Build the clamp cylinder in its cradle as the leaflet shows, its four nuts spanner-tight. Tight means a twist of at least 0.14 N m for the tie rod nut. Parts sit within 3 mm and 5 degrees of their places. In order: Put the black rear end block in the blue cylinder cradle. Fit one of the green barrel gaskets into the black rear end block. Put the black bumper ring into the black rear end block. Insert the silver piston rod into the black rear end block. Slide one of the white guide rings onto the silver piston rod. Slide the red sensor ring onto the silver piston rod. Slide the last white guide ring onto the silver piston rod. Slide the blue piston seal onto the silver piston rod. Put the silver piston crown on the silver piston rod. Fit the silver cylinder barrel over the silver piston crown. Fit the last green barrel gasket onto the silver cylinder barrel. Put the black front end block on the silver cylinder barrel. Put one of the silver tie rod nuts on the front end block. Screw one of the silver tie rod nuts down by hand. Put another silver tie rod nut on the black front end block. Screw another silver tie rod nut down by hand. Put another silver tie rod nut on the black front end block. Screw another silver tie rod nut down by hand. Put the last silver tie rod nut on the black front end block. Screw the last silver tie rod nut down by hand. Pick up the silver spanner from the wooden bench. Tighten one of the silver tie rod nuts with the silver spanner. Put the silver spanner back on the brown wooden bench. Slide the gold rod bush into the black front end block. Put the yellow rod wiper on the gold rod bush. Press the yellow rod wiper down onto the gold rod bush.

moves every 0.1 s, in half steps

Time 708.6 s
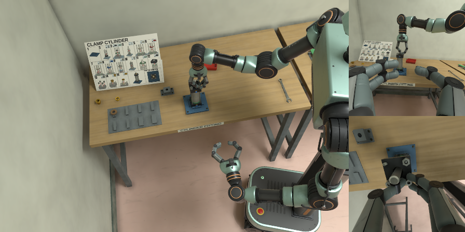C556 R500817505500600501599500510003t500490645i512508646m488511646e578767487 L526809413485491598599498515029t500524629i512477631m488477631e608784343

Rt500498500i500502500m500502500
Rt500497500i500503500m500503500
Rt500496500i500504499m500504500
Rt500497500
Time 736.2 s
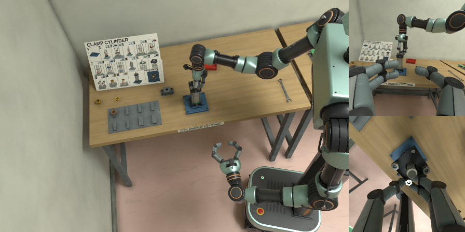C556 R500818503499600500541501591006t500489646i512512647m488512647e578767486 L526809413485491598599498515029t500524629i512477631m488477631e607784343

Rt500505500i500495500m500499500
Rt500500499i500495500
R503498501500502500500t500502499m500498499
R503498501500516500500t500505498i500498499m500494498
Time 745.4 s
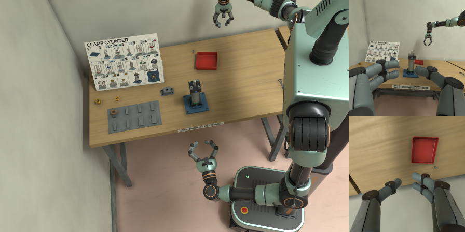C556 R536801599501600499400501499022t500480645i512518647m488519647e602741550 L497809415485491598599498515029t500524629i512477631m488477631e582784345

B563508500
B562508500
B556507501
B550506501
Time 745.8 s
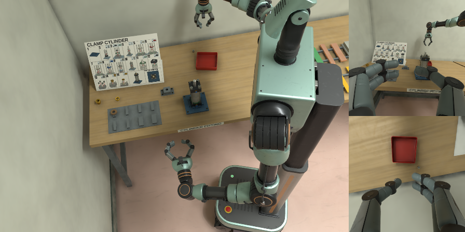C556 R510801601501600499400501498022t500480645i512518647m488519647e576740552 L471809417485491598599498515029t500524629i512477631m488477631e556784347

B542505500
B533504500
B520503500
B508501500
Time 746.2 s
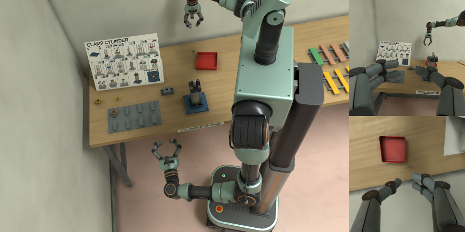C556 R498801602501600499400501498022t500480645i512518647m488519647e562740554 L460809418485491598599498515029t500524629i512477631m488477631e542784348

hold
hold
hold
hold
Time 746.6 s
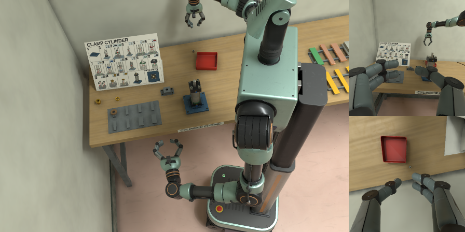C556 R500801602500600499400500499022t500480645i512518647m488519647e561740554 L461808418485491598599499515029t500524629i512477631m488477631e542784349

hold
hold
hold
hold
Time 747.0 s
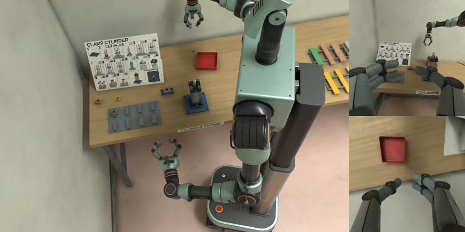C556 R499801602501600499400501498022t500480645i512518647m488519647e561741554 L460809418485491598599498515029t500524629i512477631m488477631e541784349

hold
hold
R501500497 L499502498
R499510496e497514499 L499512498e498512501
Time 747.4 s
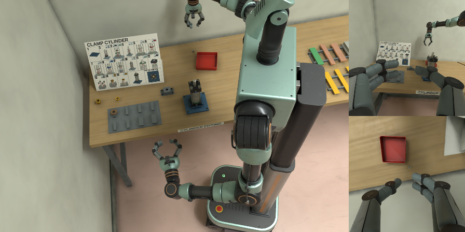C556 R499801602501600499400501499022t500480645i512518647m488519647e561741554 L460809418485491598599498515029t500524629i512477631m488477631e541784349

R499522496e497526499 L501524497e500526500
R501534497e498540501 L501536497e500538500
R504544499e497546499 L501544497e498544501
R503554497e497552497 L503554497e495546504
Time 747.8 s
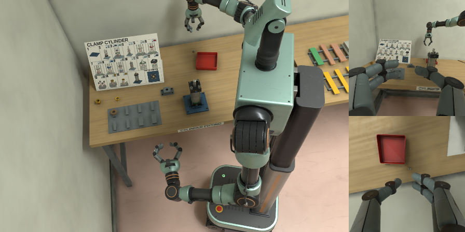C556 R499810602501600499400501498022t500480645i512518647m488519647e561748553 L460818418485491598599498515029t500524629i512477631m488477631e541791349

R501548497e497548497 L503550497e497544503
R501542497e497546499 L501544497e498544501
R501536497e500542500 L499538498e500542500
R502540495e500544500 L501542497e500544500
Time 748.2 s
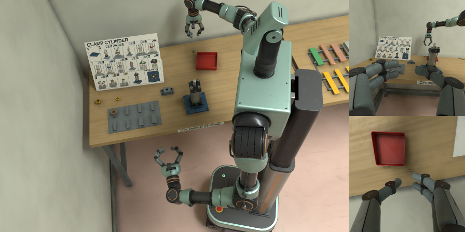C556 R499819602501600499400501498022t500480645i512518647m488519647e560758553 L460827418485491598599498515029t500524629i512477631m488477631e541800349

R503540497e498544501 L503540497e500542500
R501538497e497544499 L504540499e500542500
R501540497e497544499 L501542497e498544501
R501540497e497544499 L501542497e498544501
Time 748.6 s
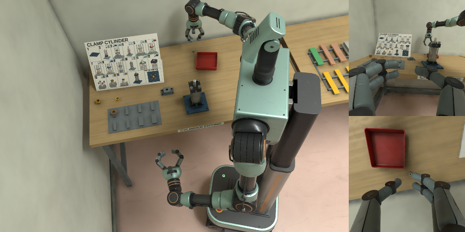C556 R499829602501600499400501498022t500480645i512518647m488519647e560767553 L460837418485491598599498515029t500524629i512477631m488477631e541809349

R501540497e498544501 L501540497e498542501
R501538497e498542501 L501538497e500542500
R503536497e500540500 L501538497e500542500
R503534497e501540502 L501536497e500542500
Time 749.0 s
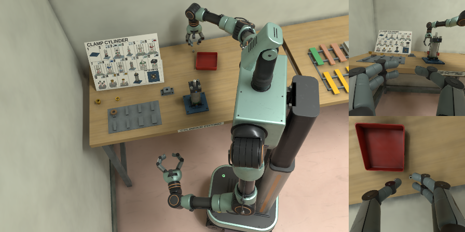C556 R499838602501600499400501499022t500480645i512518647m488519647e561776553 L460846418485491598599498515029t500524629i512477631m488477631e541818349

R501526497e501536502 L502528499e503542497
R501514497e499524503 L502516499e503528497
hold
hold
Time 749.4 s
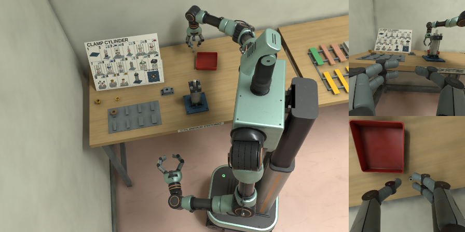C556 R499841602501600499400501498022t500480645i512518647m488519647e561780554 L460849418485491598599498515029t500524629i512477631m488477631e542824349

hold
L501500497
hold
R502500499
R501504504
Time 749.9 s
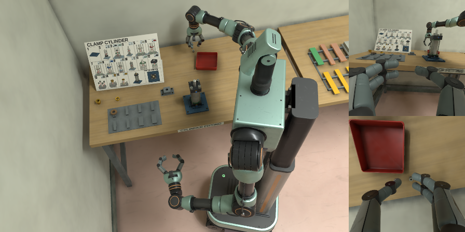C556 R499841602501600499400501498022t500480645i512518647m488519647e561781554 L460849418485491598599498515029t500524629i512477631m488477631e541824349

R498506507
R497510510
R497516516
R497520522
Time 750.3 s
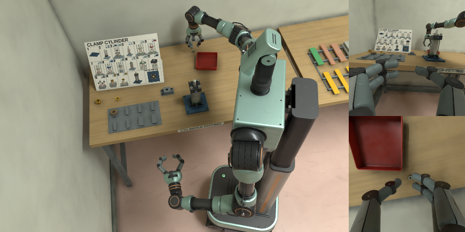C556 R498844605501600499400501499022t500480645i512518647m488519647e557783552 L460849418485491598599498515029t500524629i512477631m488477631e541824349

R497526522
R498530518
R498530513
R498524505
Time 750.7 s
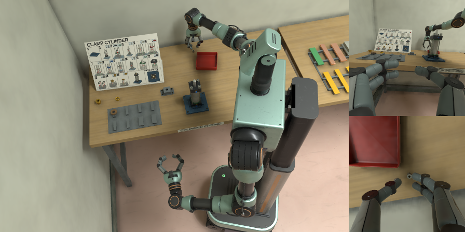C556 R498851609501600499400501499022t500480645i512518647m488519647e549784550 L460849418485491598599498515029t500524629i512477631m488477631e541824349

R498520501
R502516499
R504510499
R503504497
